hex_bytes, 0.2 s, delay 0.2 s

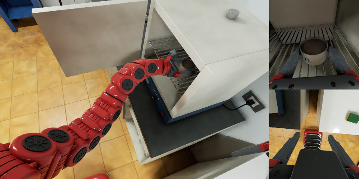R 318 392 10, 0 100 0, 34 0 -94, 80. L 290 502 442, 90 30 32, 34 -1 -94, 68. Camera 785, 7 85 52, 100 -8 0

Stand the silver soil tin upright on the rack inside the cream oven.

8008008008008008000007EB7F980D800800800396
